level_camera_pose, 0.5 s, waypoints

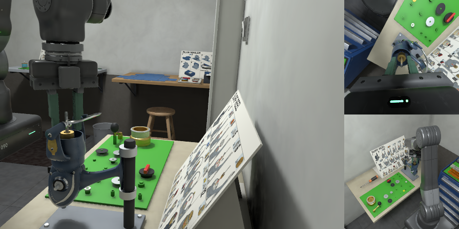R -194 165 530, 0 100 0, 84 0 55, 29. Base. Camera 373, 1 25 97, 100 -5 0
R451541383500600500584500555029 B500500500

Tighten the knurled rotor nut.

R452544382500600500575500566029 B501500501
